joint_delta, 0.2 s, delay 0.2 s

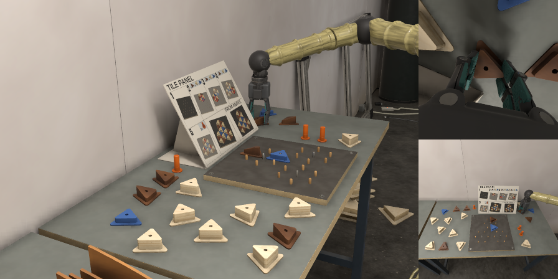R joints 65 92 104 100 -92 -79 127, 559 -721 26, 0 0 -100, -88 48 0, 47. Torso joints 664. Base. Camera 1169 1013 625, -21 -91 -35, -97 23 -3

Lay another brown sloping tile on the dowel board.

R503501500495503498489487 B500500500
